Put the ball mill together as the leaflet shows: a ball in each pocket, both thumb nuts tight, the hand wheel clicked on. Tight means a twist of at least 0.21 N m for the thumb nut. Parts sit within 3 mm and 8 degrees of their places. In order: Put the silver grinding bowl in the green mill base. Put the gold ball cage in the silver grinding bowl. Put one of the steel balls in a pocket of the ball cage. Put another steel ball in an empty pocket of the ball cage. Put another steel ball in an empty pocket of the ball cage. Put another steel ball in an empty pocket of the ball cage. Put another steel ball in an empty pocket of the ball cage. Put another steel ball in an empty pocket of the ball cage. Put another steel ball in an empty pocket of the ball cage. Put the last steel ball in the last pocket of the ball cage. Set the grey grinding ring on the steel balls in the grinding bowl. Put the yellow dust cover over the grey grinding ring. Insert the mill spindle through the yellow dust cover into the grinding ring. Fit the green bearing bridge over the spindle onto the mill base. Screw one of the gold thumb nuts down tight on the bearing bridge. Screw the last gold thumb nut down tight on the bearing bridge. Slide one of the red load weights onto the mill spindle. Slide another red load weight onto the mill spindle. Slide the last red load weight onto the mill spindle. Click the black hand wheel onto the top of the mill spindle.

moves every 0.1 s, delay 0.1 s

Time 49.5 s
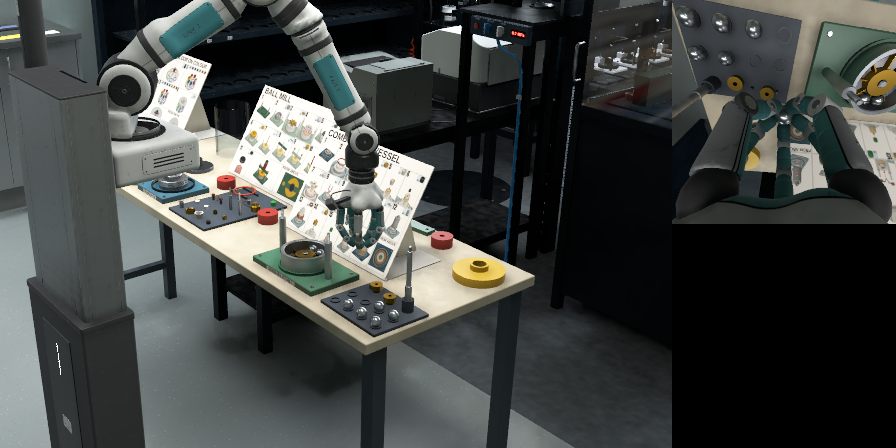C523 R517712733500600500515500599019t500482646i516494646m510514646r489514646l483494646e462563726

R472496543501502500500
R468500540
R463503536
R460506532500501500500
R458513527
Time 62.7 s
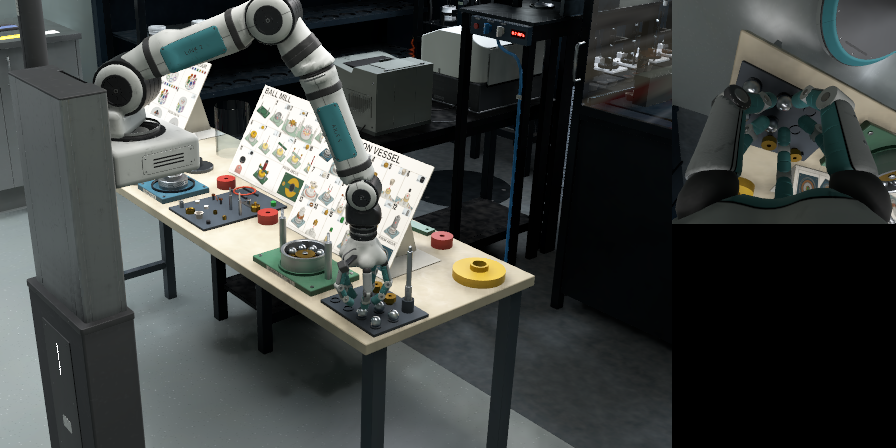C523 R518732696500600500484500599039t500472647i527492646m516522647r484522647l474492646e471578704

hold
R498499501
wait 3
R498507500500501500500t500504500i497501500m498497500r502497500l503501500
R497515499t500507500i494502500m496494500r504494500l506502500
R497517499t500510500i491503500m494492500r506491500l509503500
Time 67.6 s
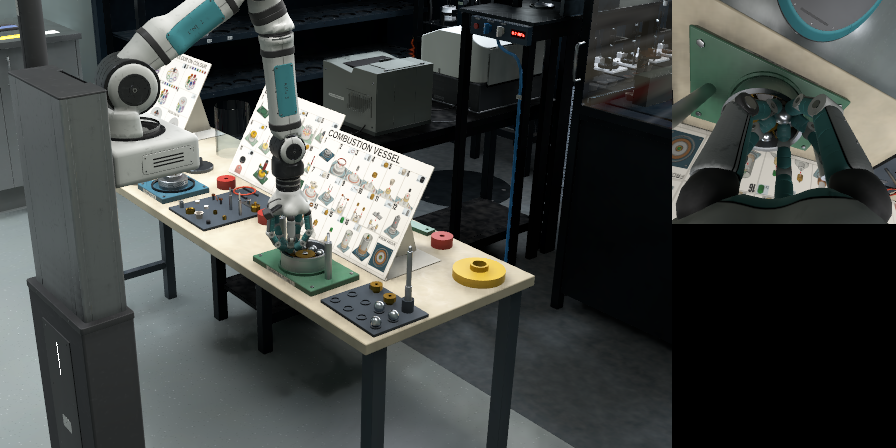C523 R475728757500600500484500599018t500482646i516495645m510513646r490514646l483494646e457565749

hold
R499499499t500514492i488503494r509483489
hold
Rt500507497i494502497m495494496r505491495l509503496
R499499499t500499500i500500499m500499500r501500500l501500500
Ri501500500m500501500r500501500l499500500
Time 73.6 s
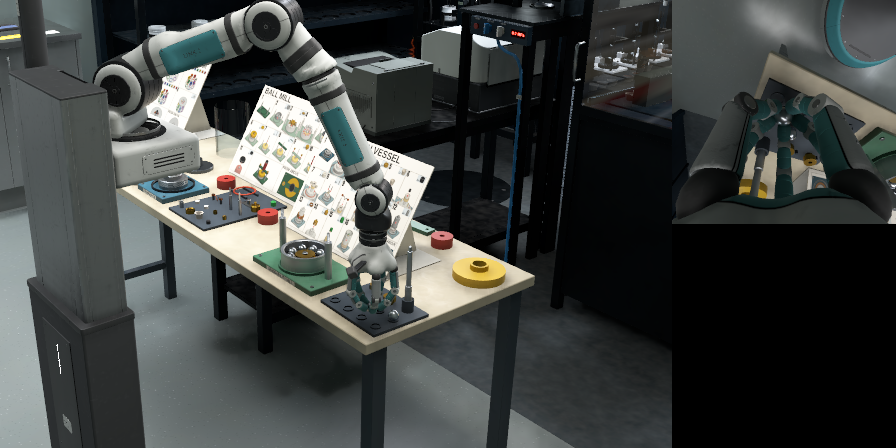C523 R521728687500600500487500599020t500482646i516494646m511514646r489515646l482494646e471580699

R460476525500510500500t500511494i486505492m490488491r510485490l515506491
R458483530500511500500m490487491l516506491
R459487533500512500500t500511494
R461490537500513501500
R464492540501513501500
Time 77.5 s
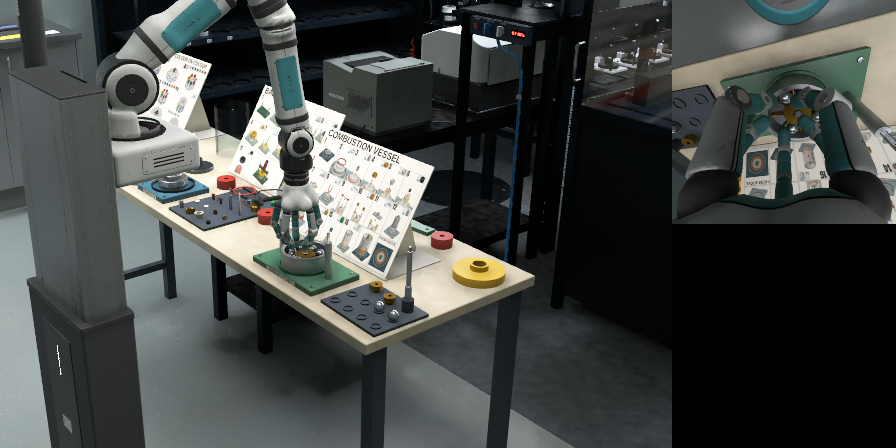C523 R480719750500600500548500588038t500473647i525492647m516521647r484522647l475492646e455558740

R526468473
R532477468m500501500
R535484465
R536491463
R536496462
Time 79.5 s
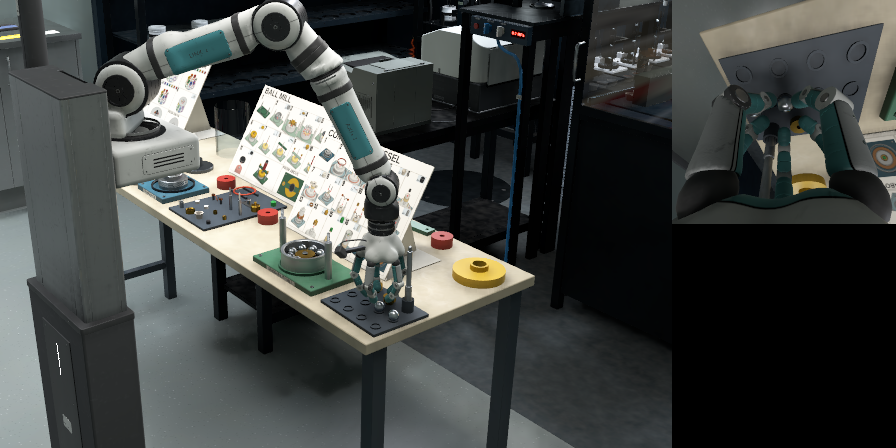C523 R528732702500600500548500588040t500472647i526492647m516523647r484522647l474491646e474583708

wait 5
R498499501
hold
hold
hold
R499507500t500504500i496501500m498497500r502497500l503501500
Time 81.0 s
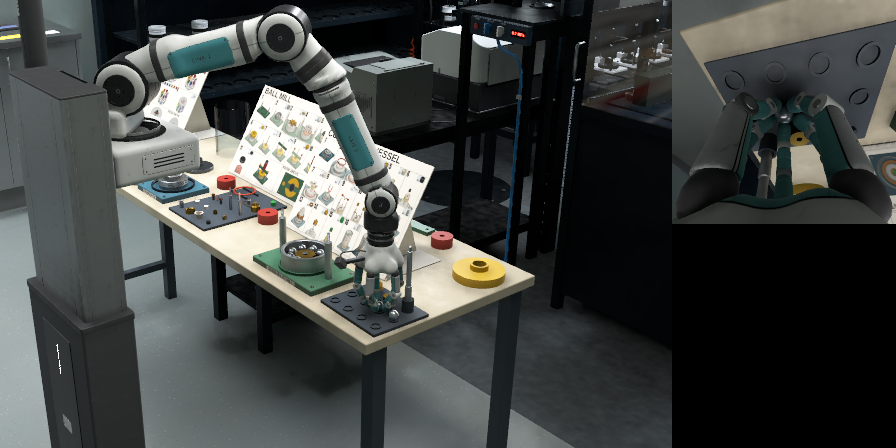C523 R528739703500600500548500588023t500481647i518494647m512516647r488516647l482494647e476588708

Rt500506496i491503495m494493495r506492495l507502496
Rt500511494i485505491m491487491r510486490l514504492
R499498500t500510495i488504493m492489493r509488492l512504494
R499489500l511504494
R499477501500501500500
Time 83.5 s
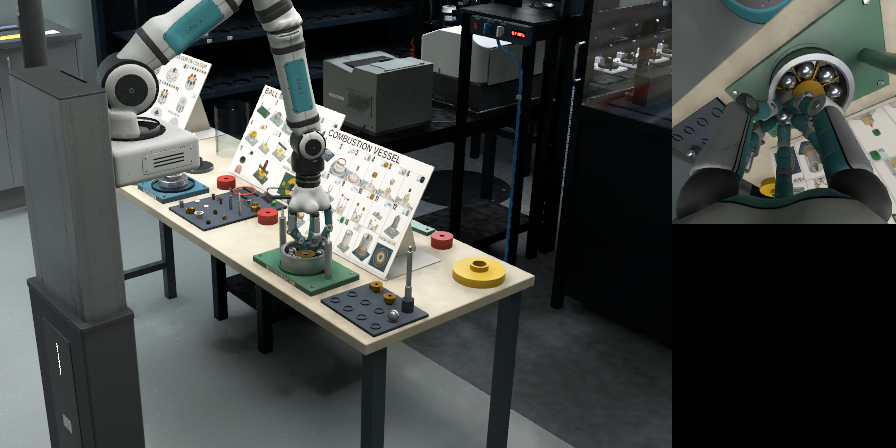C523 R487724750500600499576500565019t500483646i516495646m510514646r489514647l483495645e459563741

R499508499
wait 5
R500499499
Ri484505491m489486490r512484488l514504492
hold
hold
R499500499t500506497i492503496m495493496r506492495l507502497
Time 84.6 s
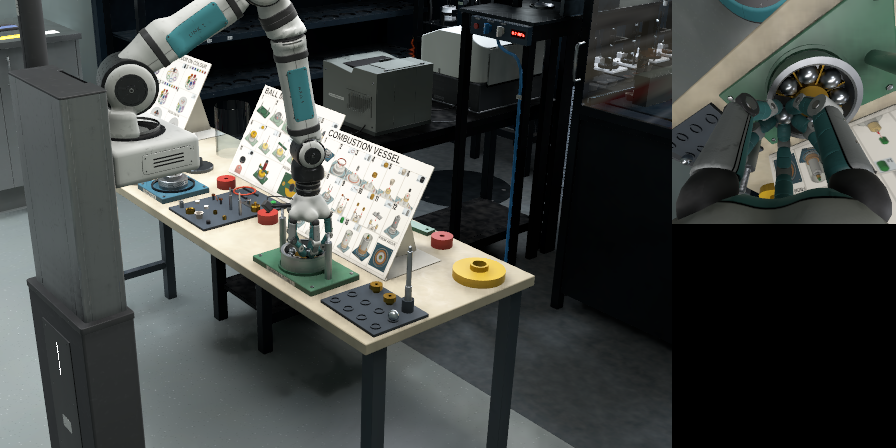C523 R487728750501600500576500565019t500483646i516495646m510514646r490514646l483494645e461567741

Rt500501500i499500500m500499500r500500501l500501500
R499499499t500499500i501500500m500501500r500501500l499500500
R500498499m500501500r500501500
Rt500499499i501500499m500501499r500500499l500500499
R499498499t500495500i504498500m503504500r497504500l495498500
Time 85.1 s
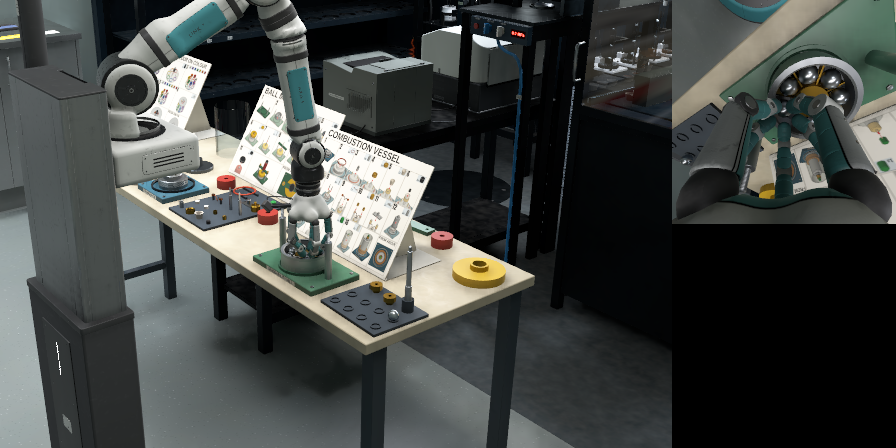C523 R487728750501600500576500565021t500482646i517495646m511515646r489515647l482494646e462567741

R499490499t500492500i508497500m505506500r495506500l491497501
R500478499t500492501i508497501m505507501r495506500
R500464496501498500500
R500454492501497500500
R502452484501497500500t500499500m501501500
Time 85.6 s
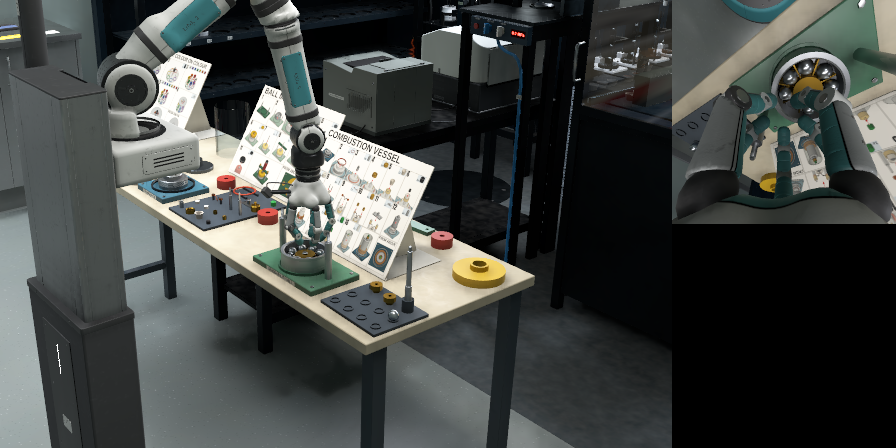C523 R487716749501600501574499567038t500473647i525492647m516522647r484522647l474492646e456559739

R505455475501496500500i501500500
R509465465501496500500
R513477458500495500500
R518488454500495500500
R522495453501495499500
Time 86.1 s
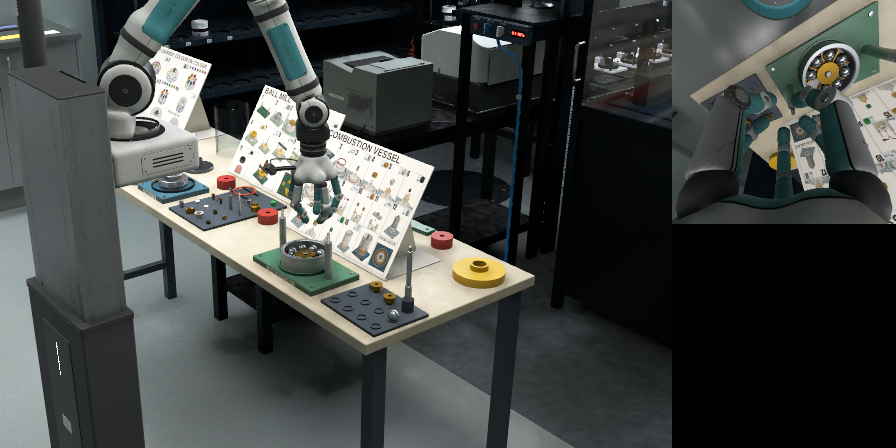C523 R492697732501600502569497573040t500472647i526491647m517523647r484522647l474491647e443545725

R526499454501495499500
R530500456500494499500
R534500460500494499500
R537500464501495499500
R540501468501495499500
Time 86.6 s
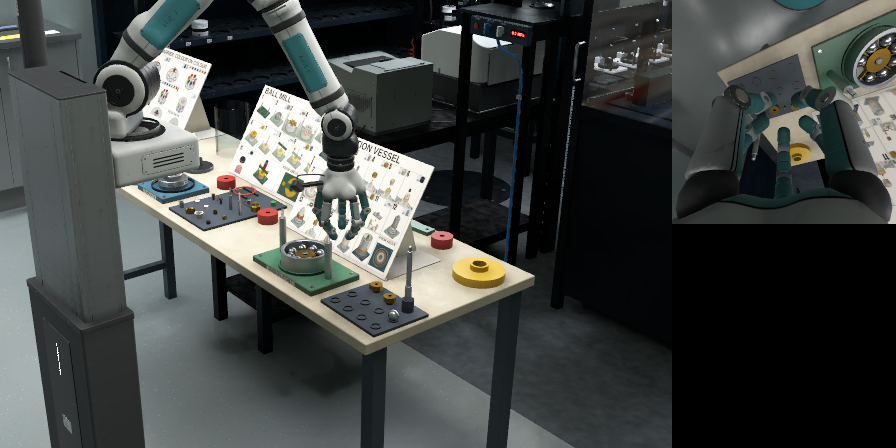C523 R508697708502600505561495579040t500472647i526491647m517523647r484522647l474491647e449549712

R541504471500495499500
R539515476500495498500
R536527482501495498500
R528538488501496499500
R519545492500496499500
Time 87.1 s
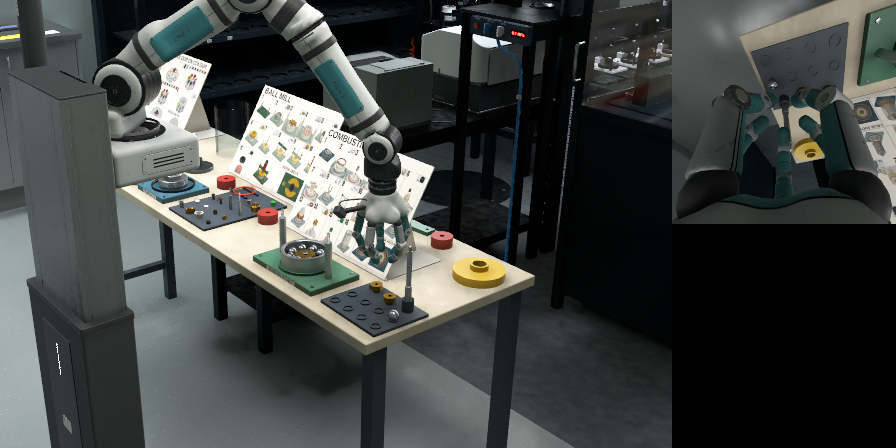C523 R530706694503600507552492585040t500472647i526491647m517523647r484522647l474491647e462563704

R511548496500496498500
R505546499500497498500
R501537500
R498525500
R498512500500500499500
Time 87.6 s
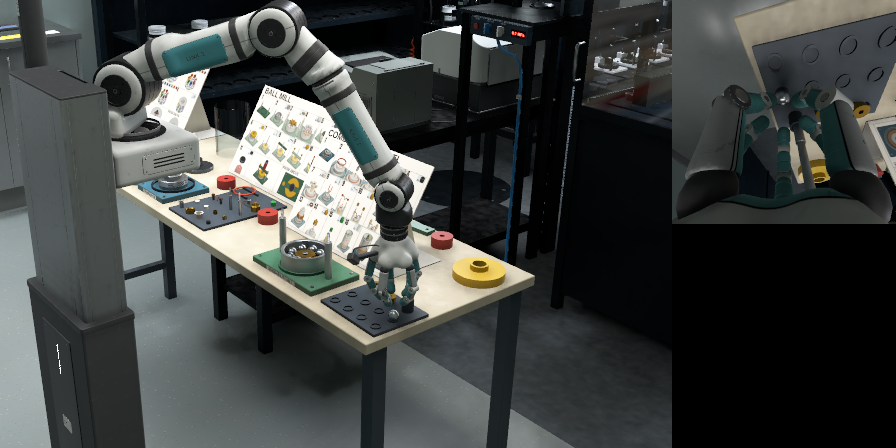C523 R535730692503600508548491587040t500472647i526491647m517523647r484522647l474491647e473584700

hold
hold
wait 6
R498498501
hold
hold
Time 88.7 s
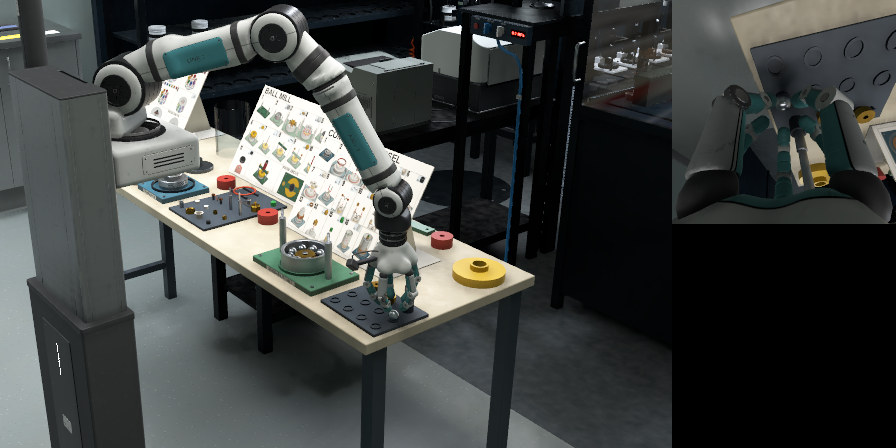C523 R535731693504600508548491587040t500472647i526491647m517523647r484522647l474491647e474586700

hold
R499508501t500504500i496501500m498497500r502497500l503501500
R499517501t500507500i493502500m495494500r505494500l507502500
R499518501t500510500i490503500m494491500r506492500l510503500
R499513500t500506500i495502500m496495500r504495500l505502500
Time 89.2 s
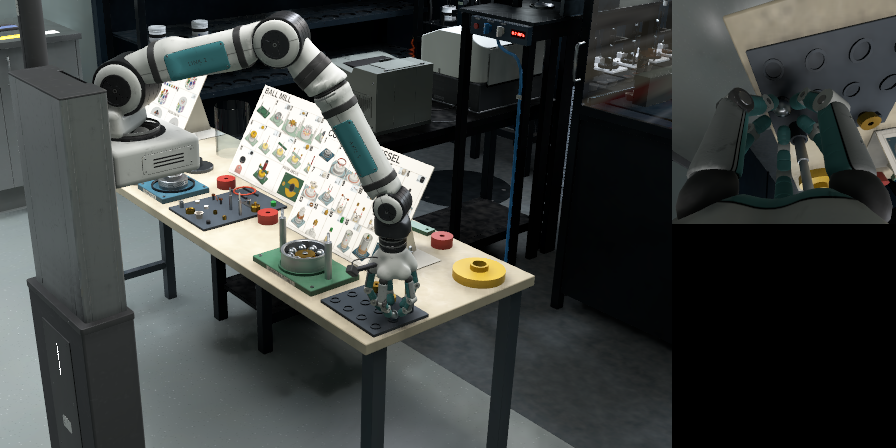C523 R535736693504600508548491587031t500477647i522493647m514519647r486519647l477493647e475589700

R499506500t500506500i494502500m496495500r504495500l505502500
Rt500503498i496501498m498497498r502497498l503501498
Rt500507496i491503495m494492494r506492494l509503495
Rt500511493i486505491m491487490r509487490l515504491
R499498500t500509495i488504493m493490493r508489492l512504493
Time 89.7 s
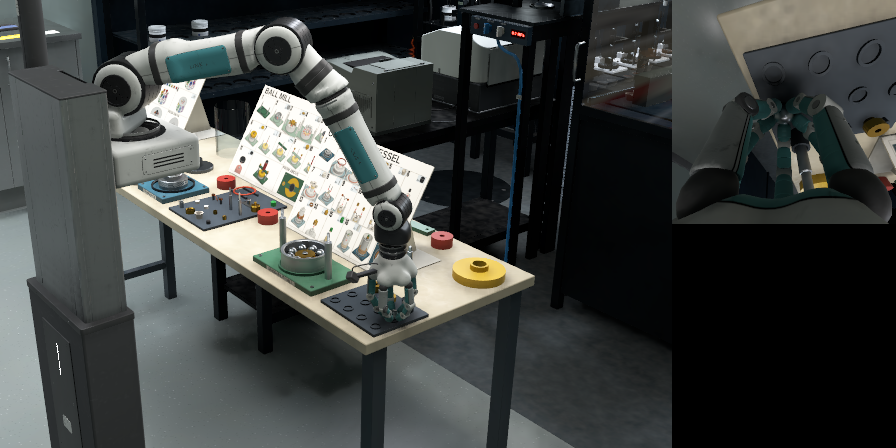C523 R535739693504600508548491587020t500482646i517494646m510514646r489515646l482494646e476593700

R499488500i489504494r507490494
R498476500l511504494
R498462501500499500500
R498452501500498500500t500509495i488504493m493490494r508489493l512504494
R497447503499498500500t500510494i487504492m492488492r509487491l514504492
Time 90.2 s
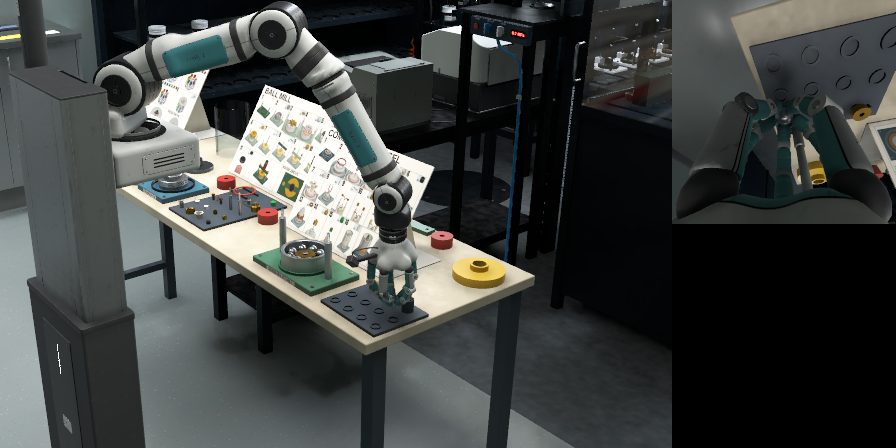C523 R535727693504600508547491588020t500482646i517495646m510514646r489515646l483494646e473585700

R495447506499497501500t500512494i485505491m491487491r510486490l515505491
R492452511499497501500i484505491m490486491r511485490l516505491
R487461516499497500500t500512494
R481477524499497500500r510485490
R476491532499498501500
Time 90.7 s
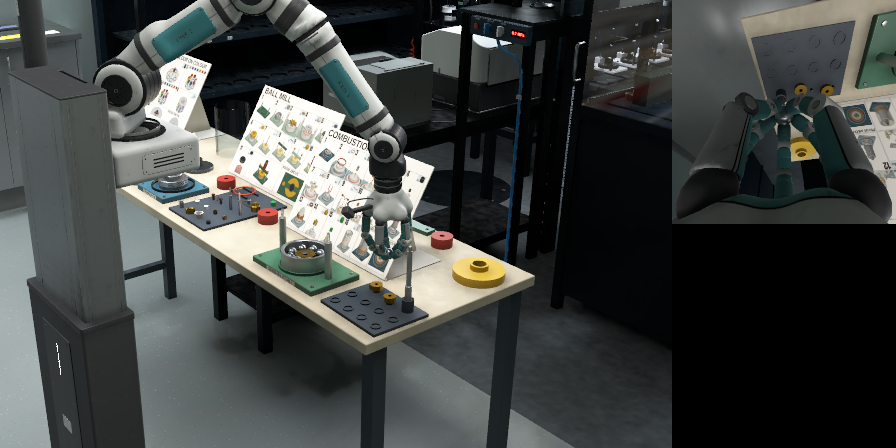C523 R531703699504600506542493590019t500482646i516495646m510514646r490514646l483494646e463564705

R472498538499497501500
R470499542499496501500
R469499544499496501500
R468499543499497500500
R468499543499497500500
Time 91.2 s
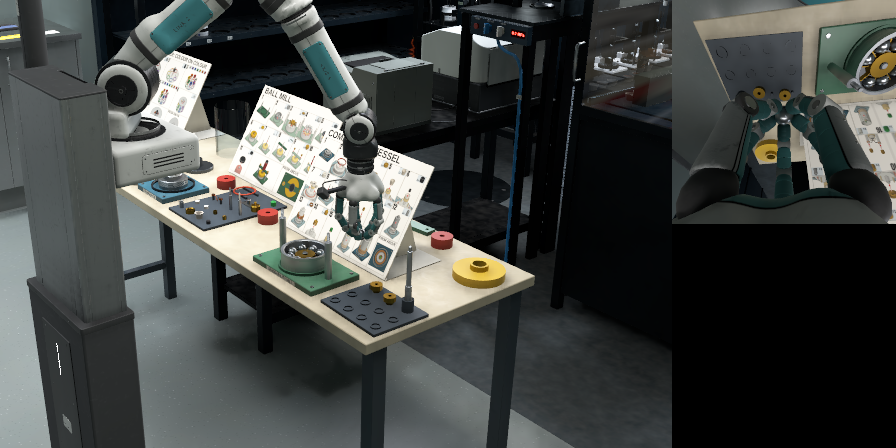C523 R515702722502600504537496593019t500482646i516495646m510514646r490514646l483494646e457556717

R469499543499496501500
R469499543499496501500
R469500542499496501500
R472503538
R477508531500498501500
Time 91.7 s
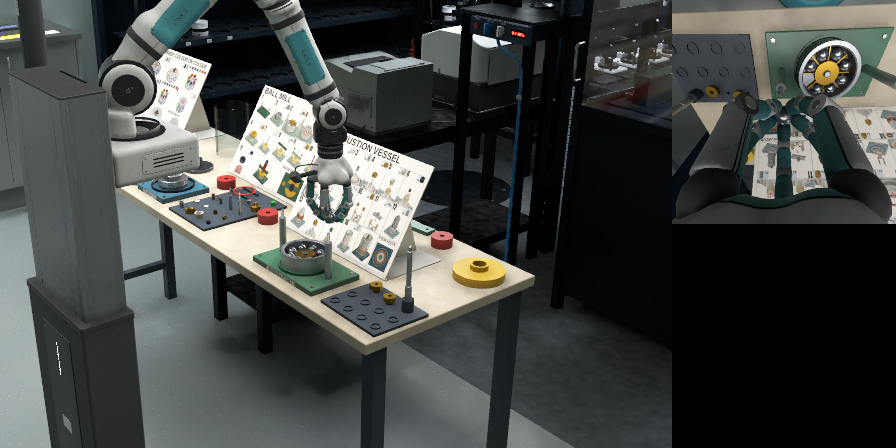C523 R499702745501600501530499595019t500482646i516495646m510514646r490514646l483494646e450551731

R484524522500497501500
R490540514500497500500
R495546507500498500500
R497542502
R498531500500499500500
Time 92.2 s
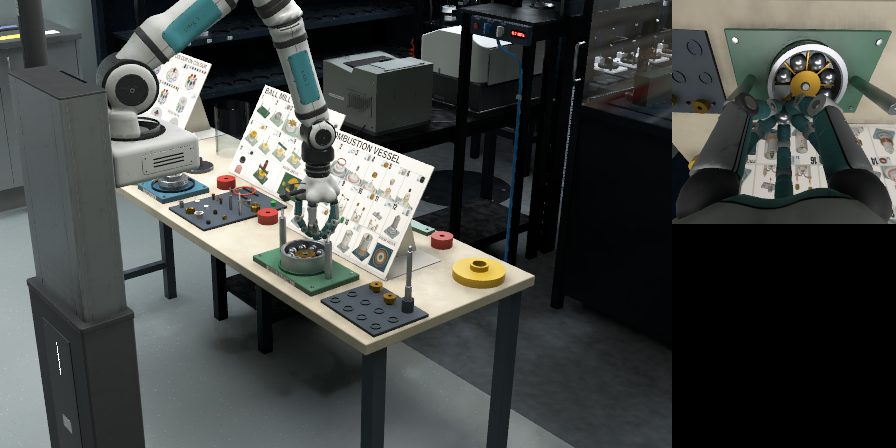C523 R492721755500600500526500596019t500482646i516495646m510514646r490514646l483494646e457561741

R499519499
R499508499
R499502499
hold
hold
hold
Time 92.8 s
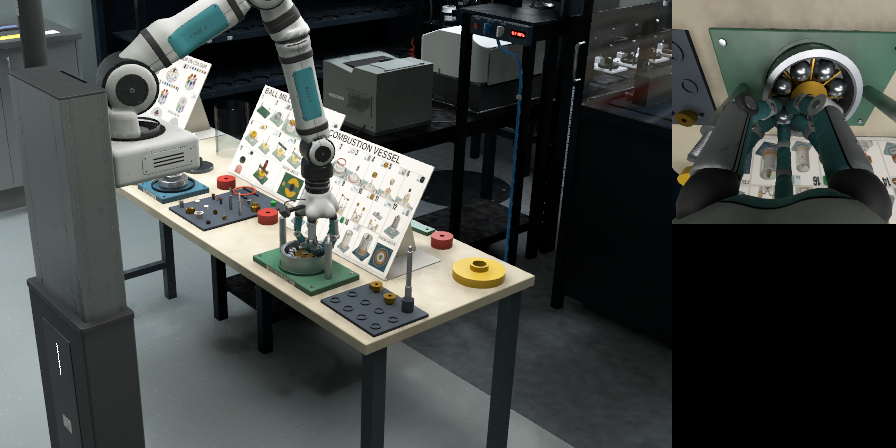C523 R492728755500600500526500597019t500482646i516495646m510514646r490514646l483494646e462569744

hold
R500499499
hold
R500499499
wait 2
R499499499t500510495i488504493m493490494r508489493l512503494
Rt500503498i496501498m497497498r503496498l504501498
Rt500499500i501500500m500501500r500501500l499500500
hold
R500499499t500499500m500500499r500500499
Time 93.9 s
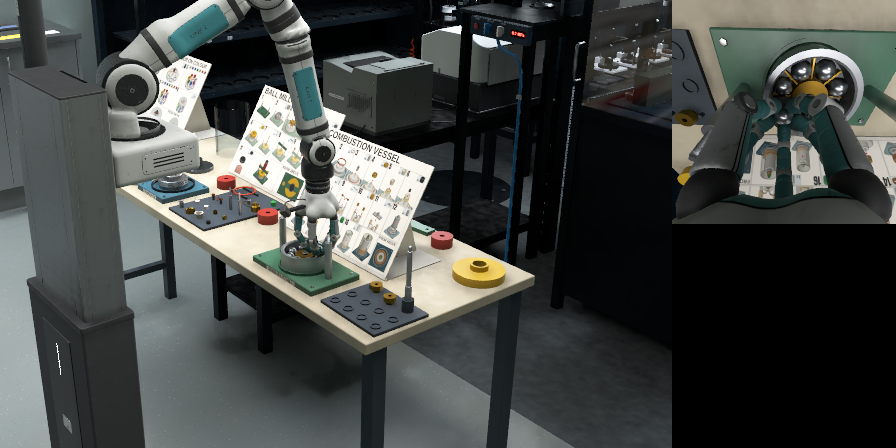C523 R492728755500600500526500597022t500481647i518494646m511515647r489516647l482494646e462569744

R500498499i501500500m501500500r499500500l499500500
R499490500t500495500i505498500m503504500r497504500l495498500
R499480503t500492500i508497500m506507500r495507500l491497500
R499473515t500489500i511496500m507510500r493509500l489496500
R498471528t500489501i512496501m507510501r493510501l488496501
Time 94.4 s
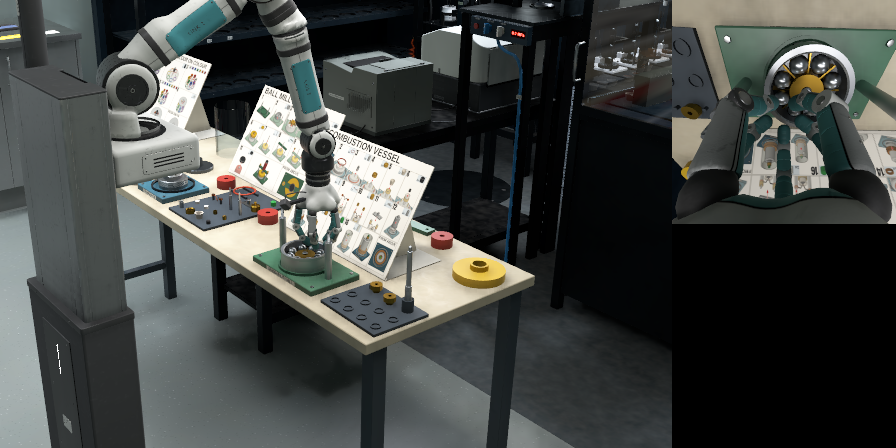C523 R492722756500600500526500597033t500475646i523492646m514519646r486519646l476492646e460565743

R496476539t500492500l492498501
R494484545
R489490547
R486493547m501501500
R481496545
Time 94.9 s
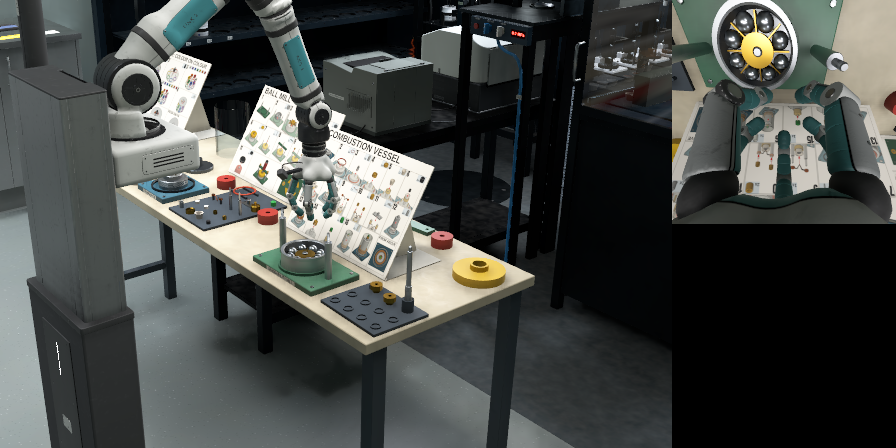C523 R489713780500600499526501597053t500465646i533489647m520527647r480528647l467490647e450560753

R478498543
R473500541
R470501539
R466502535
R463502532
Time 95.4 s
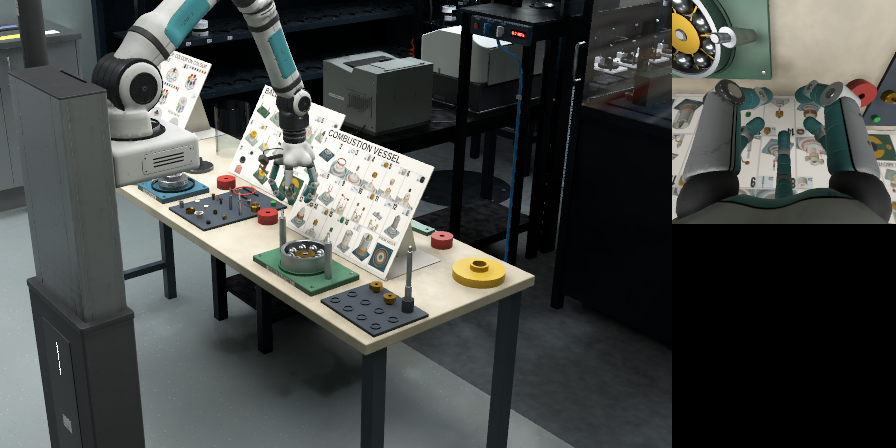C523 R475713804501600499526501597053t500465646i533489647m521528647r480528647l467490647e441561766

R462504528
R464507524
R473509516
R483510509
R492506503
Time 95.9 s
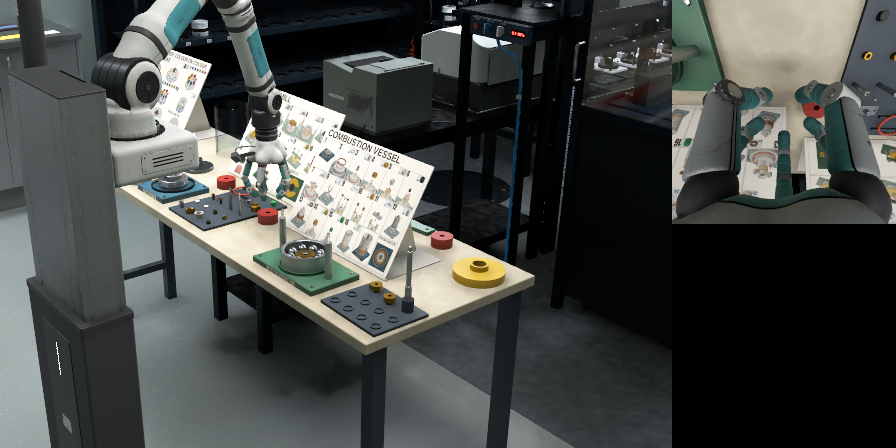C523 R457717817501600499526501597054t500465646i533489647m521528647r480528647l467490647e431564777

hold
hold
hold
hold
hold
B501503500
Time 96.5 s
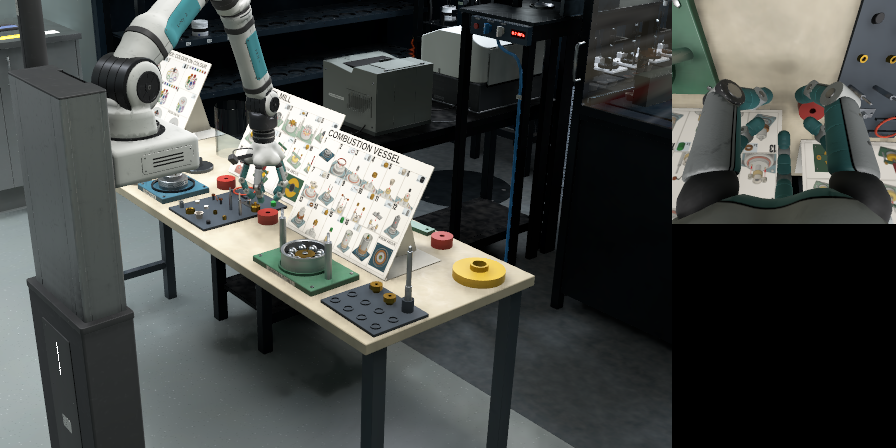C523 R456718818500600500526500597054t500465646i533489647m521528647r480528647l467490647e431565778

B503511500
B506523500
B509534500
B512544499
B514552499
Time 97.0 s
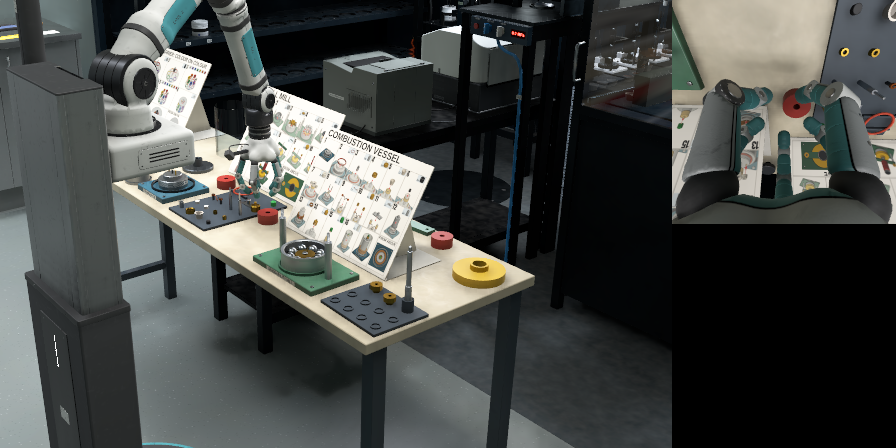C523 R451718828500600500526500597054t500465646i533489647m521528647r480528647l467490647e427565787

B515557499
B516560500
B516561500
B516559499
B514554499
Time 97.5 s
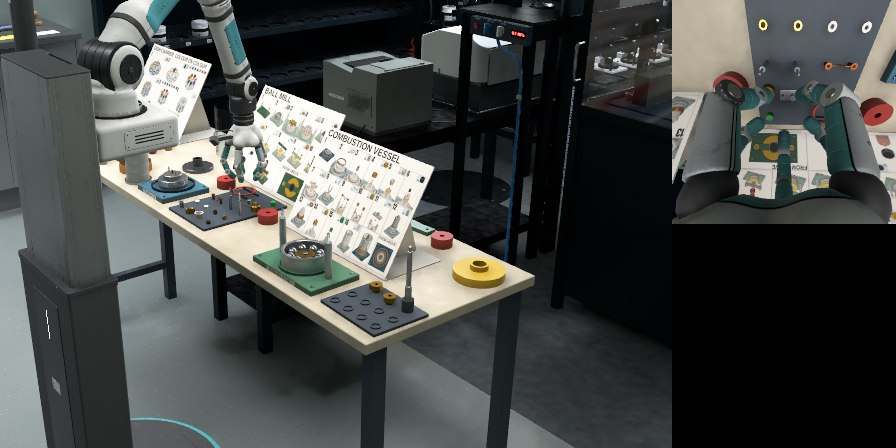C523 R438718859500600499526500597054t500465646i533489647m521528647r480528647l467490647e414565816

B512548499
B510540500
B508530500
B505518500
hold
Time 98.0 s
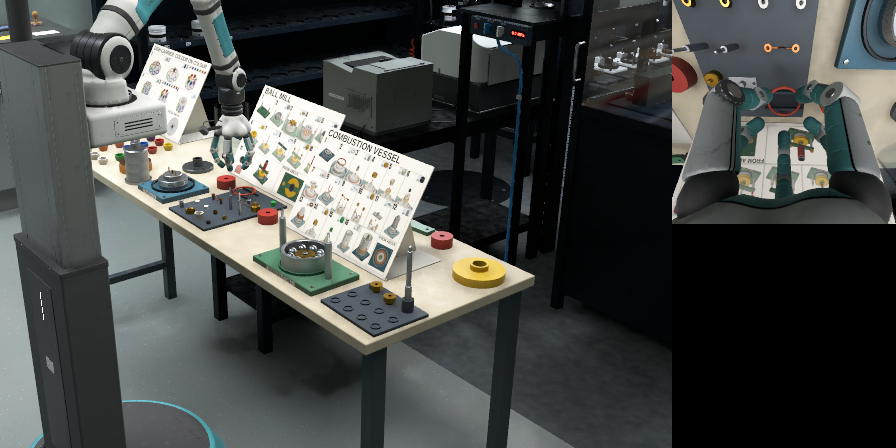C523 R428718880500600499526500597054t500465646i533489647m521528647r480528647l467490647e404564839

hold
hold
hold
hold
hold
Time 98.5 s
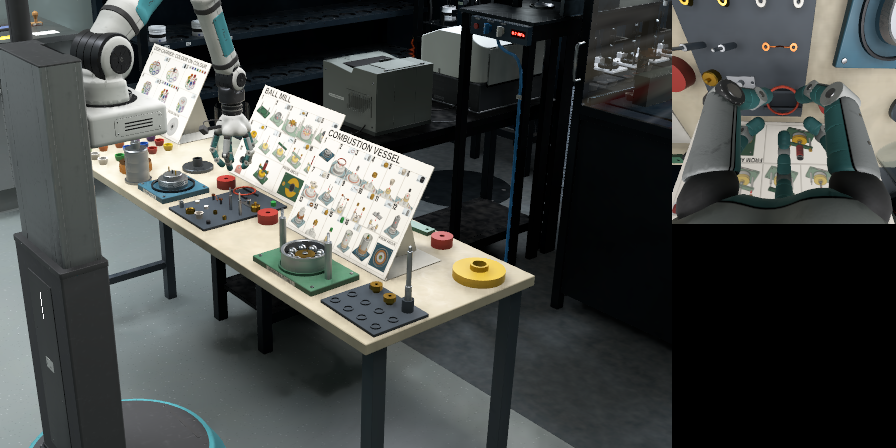C523 R428718880500600500526500597054t500465646i533489647m521528647r480528647l467490647e403565841

hold
hold
R495493506
R489488516
R482489529
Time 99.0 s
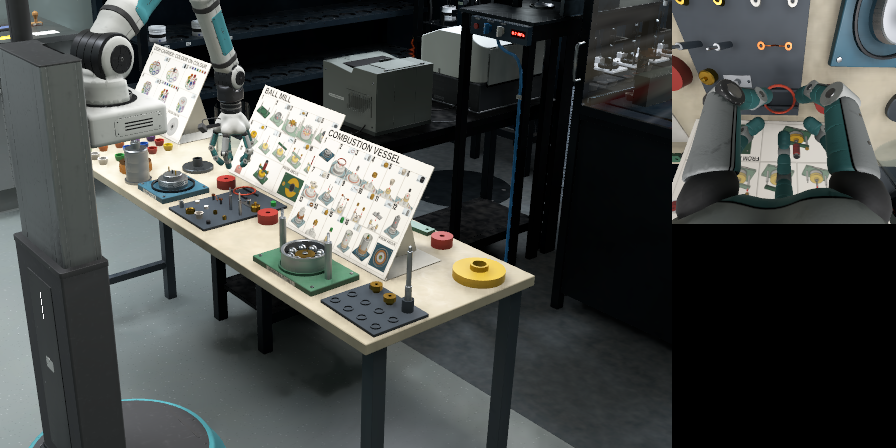C523 R427716883500600500526500596054t500465646i533489647m521528647r480528647l467490647e402564841

R476493539
R473497544
R472499545
R472500545
R472502545
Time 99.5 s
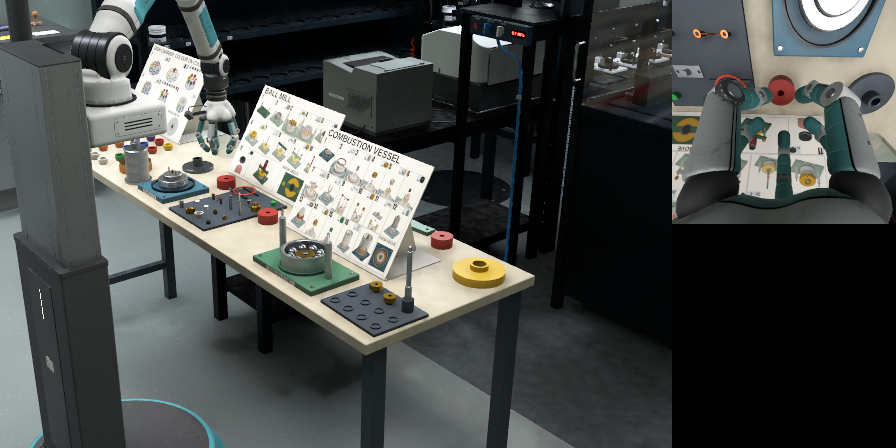C523 R413714906501600499526501597054t500465646i533489647m521528647r480528647l467490647e392568849

R472504545
R472505545501499501500
R473507544
R473511543
R475518540
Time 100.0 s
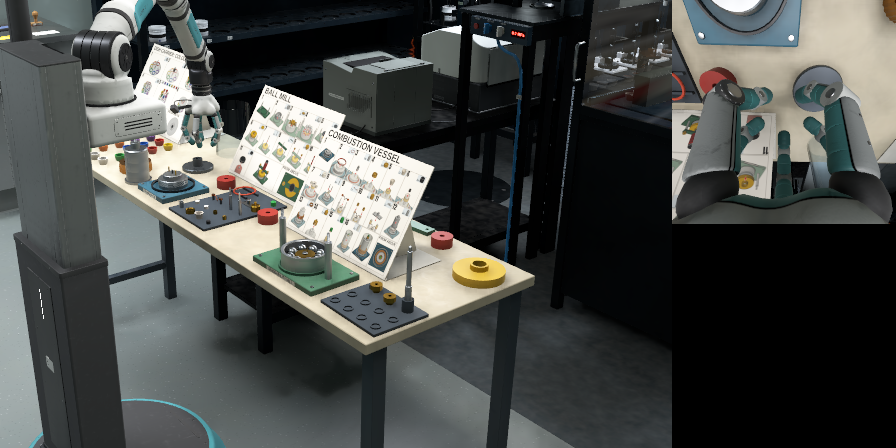C523 R398718932500600499525501597054t500465646i533489647m521528647r480528647l467490647e383582860

R479524533
R487525519
R495522507
R500512500
hold
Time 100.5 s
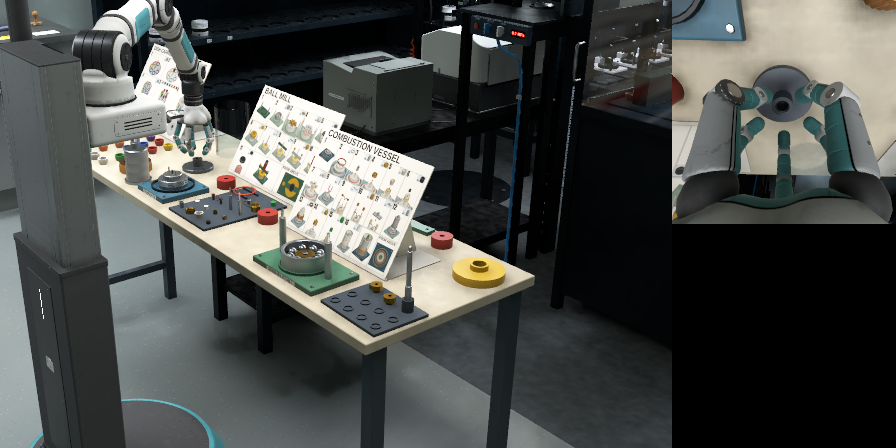C523 R391730945500600499525501597054t500465646i533489647m521528647r480528647l467490647e378602867

hold
hold
hold
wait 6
R501509498t500503500i496502500m498497500r503496500l504501500
R502518498t500507500i492503500m495494500r505494500l507502500
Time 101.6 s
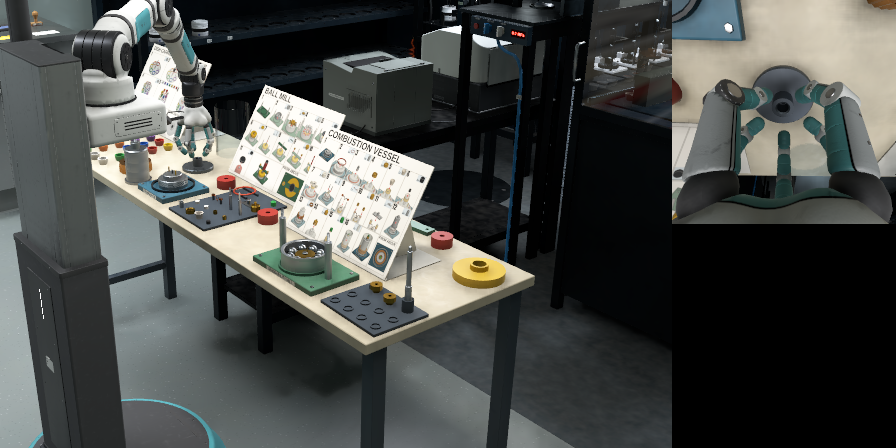C523 R391731945500600500525500597054t500465646i533489647m521528647r480528647l467490647e378602867

R502520498t500510500i490504500m494492500r506491500l510503500
R501515499501500499500t500511500i489504499m493491499r507491499l511503499
R500508499t500511500i489503499m493490499r505493499l511503499
Rt500505500i494502500m497495500r504495500l505502500
Rt500501500i500500499m500501500r501498500l499500500
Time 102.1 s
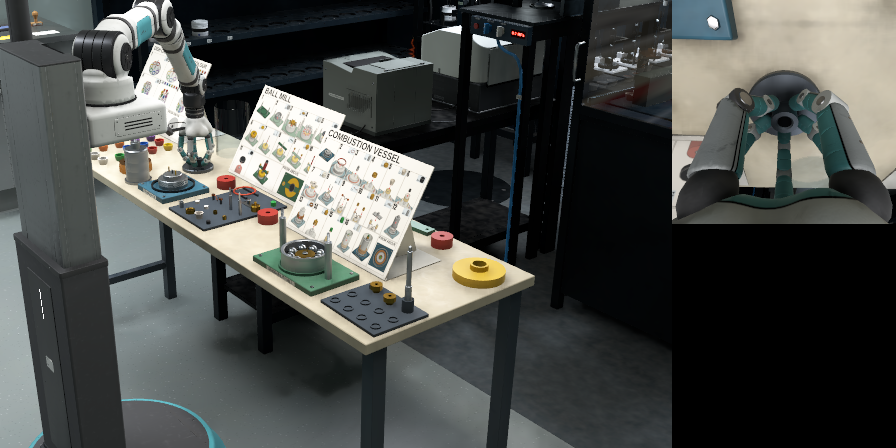C523 R391739945500600500525500597028t500478647i521493647m513518647r487518647l479493647e379610868

Rt500513493i482506489m489485489r511485490l518506490
Rt500524484i467510475m480472475r520473475l532510476
Rt500530479i460512467m476467467r524467467l539513468
Rt500530478i460512465m475467466r524467465l538514466
Rt500531476i458512462m473466463r525466462l539515464
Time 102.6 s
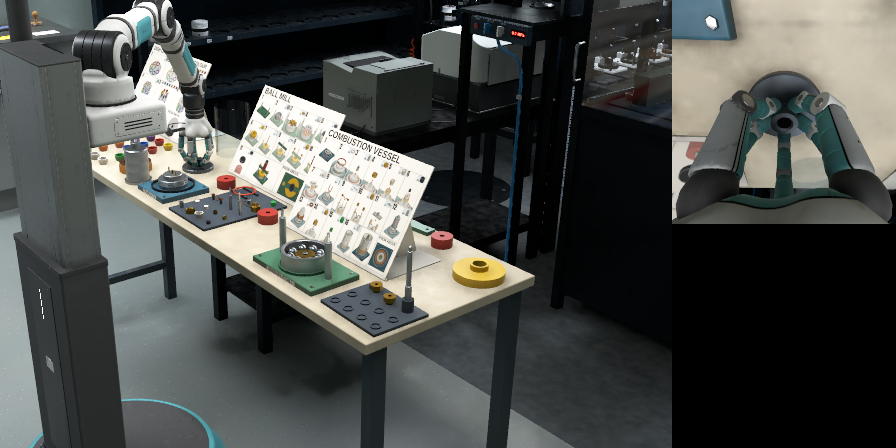C523 R391740944501600500525500597023t500481645i519495646m513516645r489516646l482493645e379610868

Rr525465462
R500497499
Ri458512462
R500496499
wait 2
R500485499
R500472499i458511462m473466462r526465461l539516463
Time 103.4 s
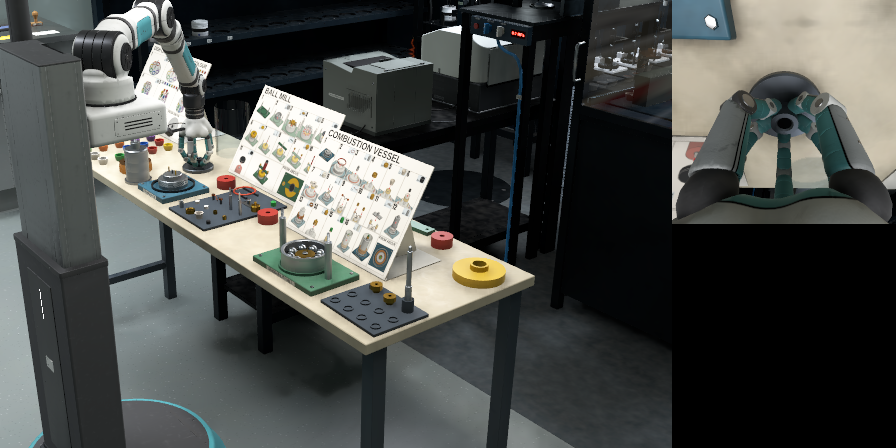C523 R391739944501600500525500597023t500481645i519495646m513516645r489516646l482493645e379610868

R500457498
R501446495
R506443488
R511448478
R516458468
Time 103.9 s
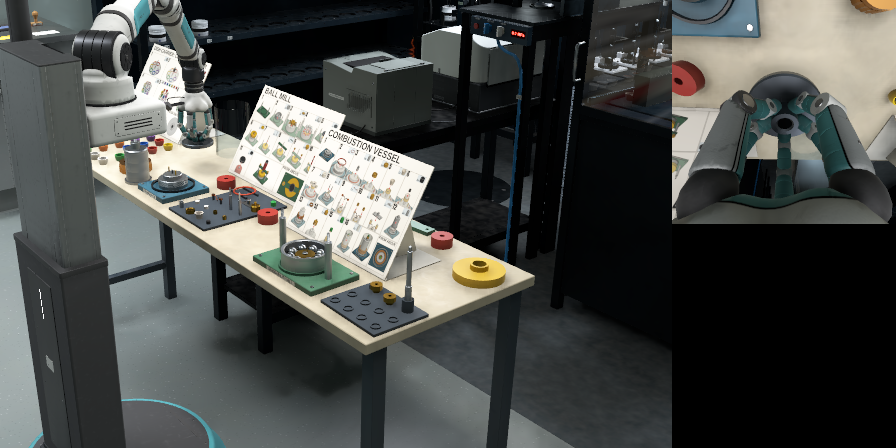C523 R393716941501600501525499597023t500481645i519495645m513516645r489516646l482493645e379590864

R519466461
R522475454
R524481452
R524487451
R524490451
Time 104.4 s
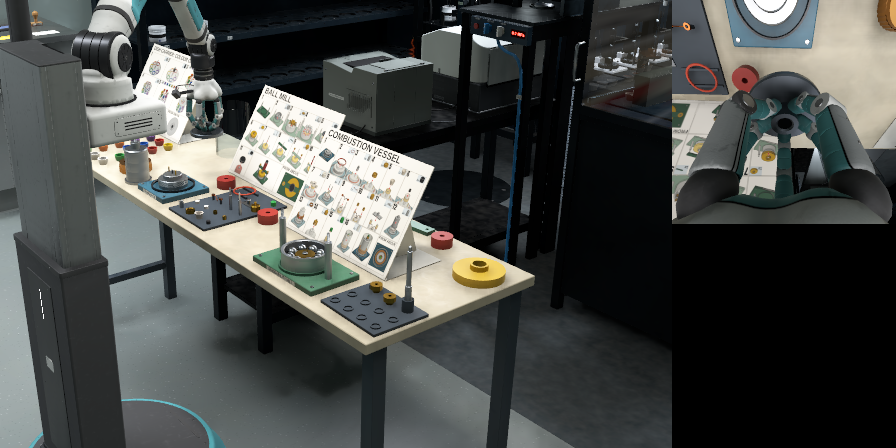C523 R405702918501600501525499597023t500481645i519495645m513516645r489516646l482493645e384567851

R524492451
R525492451t500530477i457510462m472466462r526465460l539517463
R525493450
R525493450
R524493451
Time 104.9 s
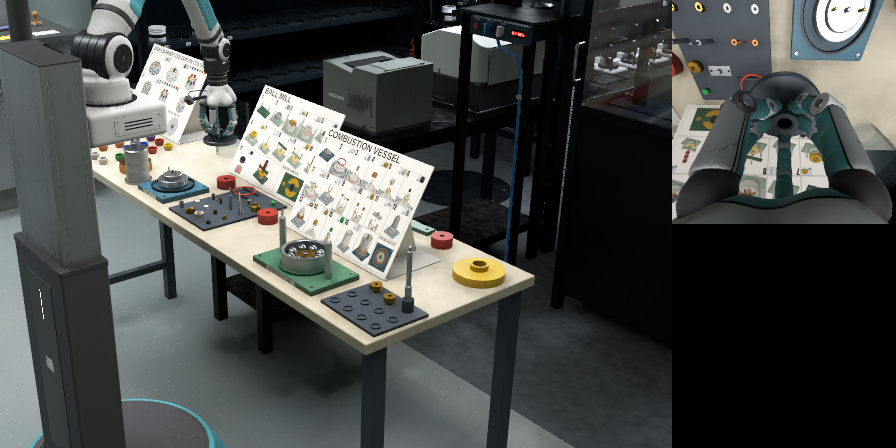C523 R418700891500600501525499597023t500481645i519495645m513516645r489516646l482494645e391555838

R524493451
R524493450
R525493450
R525493451
R525493451
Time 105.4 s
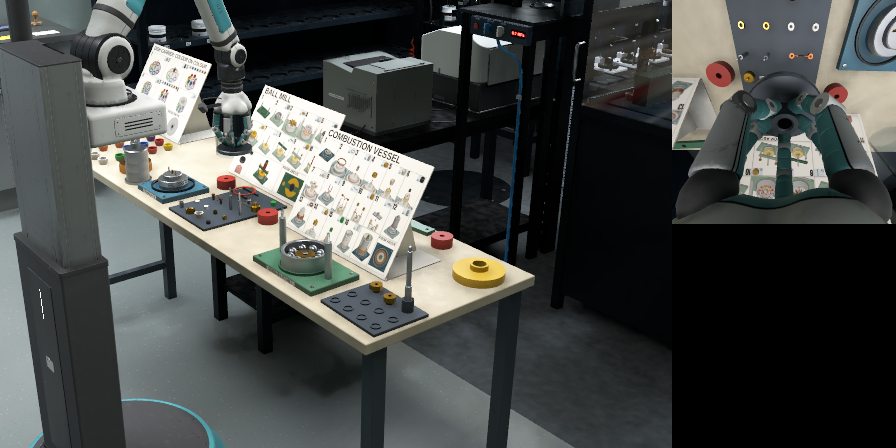C523 R432698864500600501525499597023t500481645i519495645m513516645r489516646l482494645e398548824

R525494451
R524494450
R524493450
R525493451
R525493451
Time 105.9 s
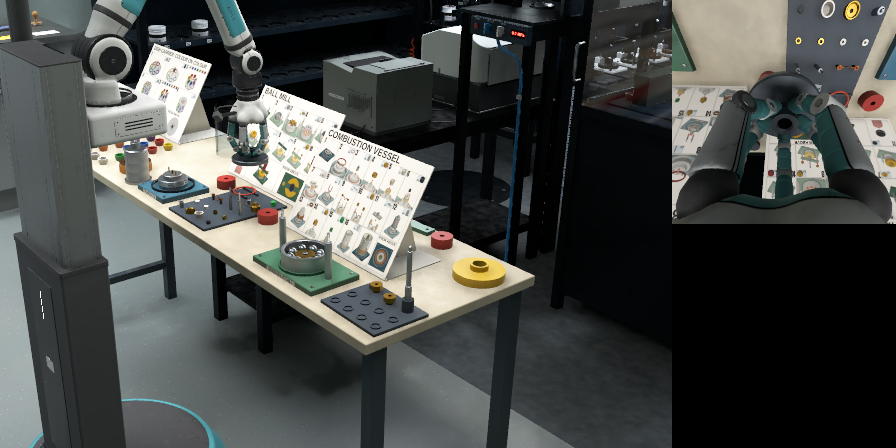C523 R445696838500600501525499597023t500481645i519495645m513516645r489516646l482494645e405544810

R525494451
R525494450t501530478i457509462m471466462l538518463
R525493450
R525493451
R525493451
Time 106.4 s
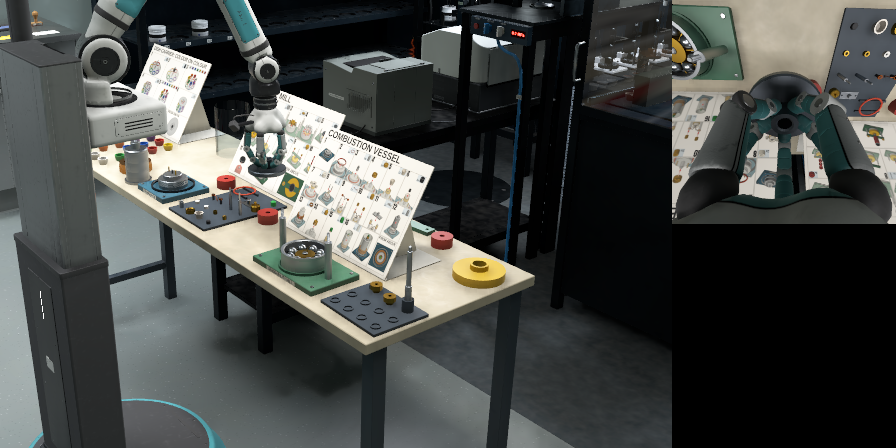C523 R459694811500600501525499597023t500481645i519495645m513516645r489516646l482494645e410542796

R526494451
R526495451
R525497452
R524501452
R524507453
